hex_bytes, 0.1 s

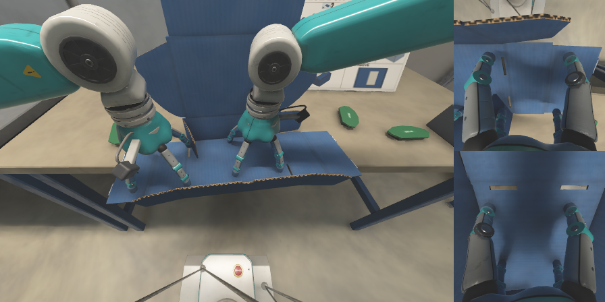R 66 294 240, 0 100 0, -62 0 -78, 126, tips 0 -73 124, 73 0 123, 0 73 123, -73 0 123. L -137 269 190, 1 100 0, -62 1 -79, 126, tips 0 73 123, 73 0 123, 0 -72 124, -73 0 123. Base. Head 0 50. Camera 1106, 0 77 64, 100 0 0

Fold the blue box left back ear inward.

80080080080080080010A8008008008008008008008008008008008008307A0803800800800000800800800800800800800800800800800800800800800800800
